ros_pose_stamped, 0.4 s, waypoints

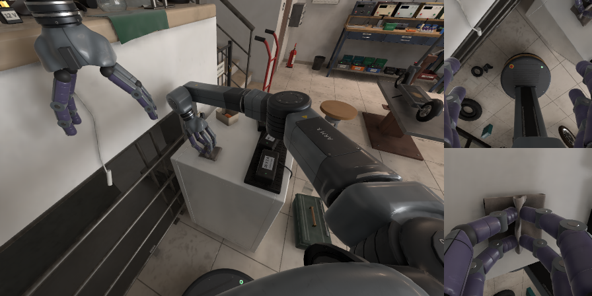R 668 -155 881, -29 -33 -90, -59 -68 44, 0, tips 22 -8 176, 22 11 177, -22 9 177, -22 -10 175. L 525 104 1216, 0 0 -100, 0 -100 0, 151, tips 22 88 176, 22 -88 176, -22 -88 176, -22 88 176. Head -20 45. Camera 127 -28 1435, 66 -24 -71, -34 -94 0
right_pose: {position: {x: 0.6681, y: -0.1551, z: 0.8807}, orientation: {x: 0.913, y: -0.340, z: -0.082, w: 0.212}}
right_gripper: {position: 0.0000}
right_thumb: {thumb_x: 0.0219, thumb_y: -0.0080, thumb_z: 0.1763}
right_index: {index_x: 0.0221, index_y: 0.0110, index_z: 0.1772}
right_middle: {middle_x: -0.0221, middle_y: 0.0094, middle_z: 0.1770}
right_ring: {ring_x: -0.0221, ring_y: -0.0095, ring_z: 0.1753}
left_pose: {position: {x: 0.5250, y: 0.1043, z: 1.2159}, orientation: {x: 1.000, y: 0.000, z: 0.000, w: 0.000}}
left_gripper: {position: 0.1513}
left_thumb: {thumb_x: 0.0221, thumb_y: 0.0876, thumb_z: 0.1759}
left_index: {index_x: 0.0221, index_y: -0.0877, index_z: 0.1758}
left_middle: {middle_x: -0.0221, middle_y: -0.0877, middle_z: 0.1758}
left_ring: {ring_x: -0.0221, ring_y: 0.0877, ring_z: 0.1758}
head: {pan: -0.351, tilt: 0.785}

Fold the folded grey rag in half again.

right_pose: {position: {x: 0.6682, y: -0.1574, z: 0.8837}, orientation: {x: 0.923, y: -0.344, z: -0.061, w: 0.161}}
right_thumb: {thumb_x: 0.0219, thumb_y: -0.0010, thumb_z: 0.1713}
right_index: {index_x: 0.0221, index_y: -0.0040, index_z: 0.1692}
right_middle: {middle_x: -0.0221, middle_y: -0.0036, middle_z: 0.1690}
right_ring: {ring_x: -0.0221, ring_y: 0.0025, ring_z: 0.1693}
left_pose: {position: {x: 0.5249, y: 0.1042, z: 1.2159}, orientation: {x: 1.000, y: 0.000, z: 0.001, w: 0.000}}
head: {pan: -0.349, tilt: 0.784}
